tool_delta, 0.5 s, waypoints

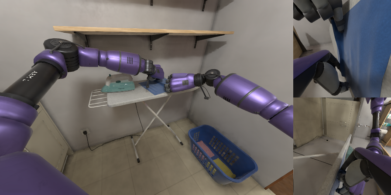R 182 361 782, -32 43 84, -94 -1 -35, 0, tips 27 69 215, 29 94 218, 12 79 110, -18 75 98, -39 73 89. L 57 359 983, -31 55 78, -94 -4 -35, 32, tips 26 -42 218, 27 -122 219, 11 -77 129, -17 -71 116, -37 -69 104. Camera 1259, 0 51 86, 100 1 0

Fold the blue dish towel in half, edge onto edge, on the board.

R504498504500500500500t502522492i504477491m500500500r500501499l501500500 L503501503497500505499t500500500i500501500m500500500r500500500l500500500
